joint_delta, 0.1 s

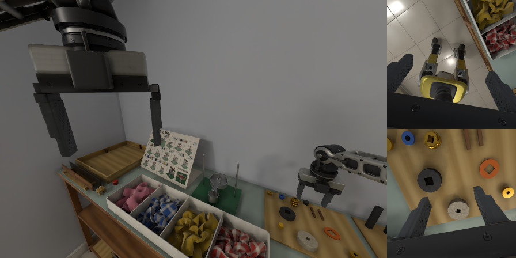R joints 89 87 -97 80 -92 78 40, 376 -587 977, 6 -6 -100, -73 -68 0, 66. L joints 123 16 -73 86 -57 115 -97, 340 32 1315, 0 0 -100, 0 -100 0, 110. Torso joints 475. Base. Camera 129 -27 1393, 91 -28 -30, -29 -96 0

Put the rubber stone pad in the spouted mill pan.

R465521483452534467427500 B500500500
